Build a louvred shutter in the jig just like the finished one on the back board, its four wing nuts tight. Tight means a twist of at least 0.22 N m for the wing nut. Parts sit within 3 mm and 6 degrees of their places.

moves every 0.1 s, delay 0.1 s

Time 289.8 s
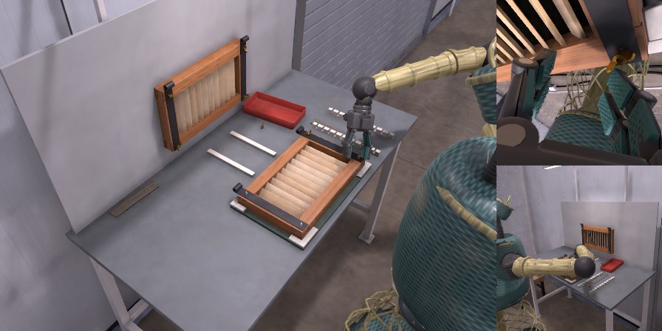C544 R592761534492584446597518514061e712695591

R484499507
R489500515
R499500518
R507499517500500501500
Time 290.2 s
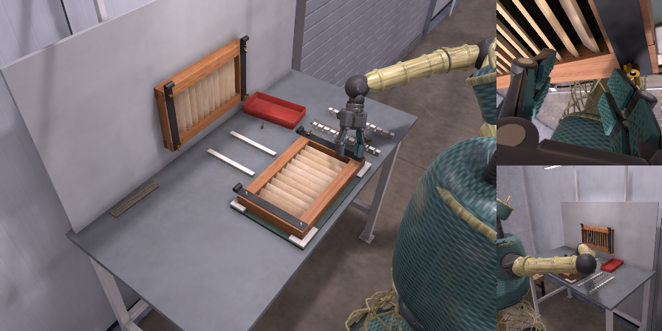C544 R588761538493584446598517513060e709695592

R513496512
R517493506
R514493499
hold
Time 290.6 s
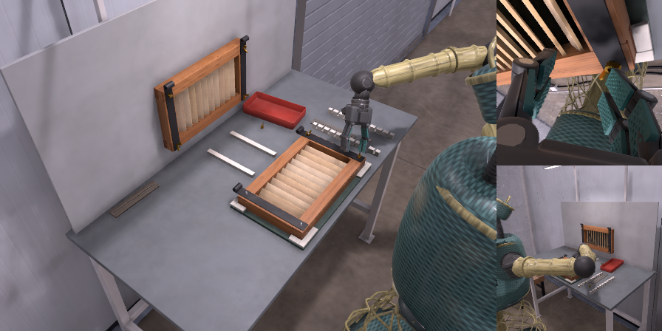C544 R594758541491584446597518513060e717695590

R500500498
hold
hold
R502503495
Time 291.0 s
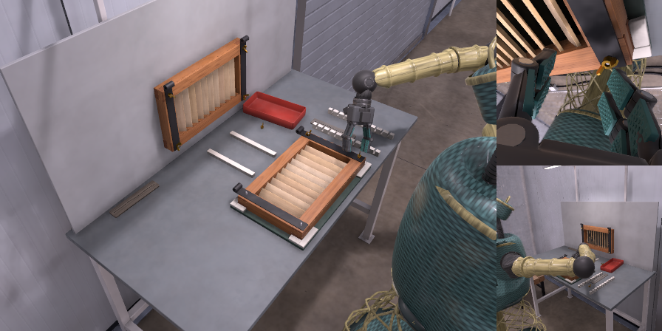C544 R594759541492584446597518514060e717695590

R503508487
R500508483e497506502
R492504484e489502504
R485500491
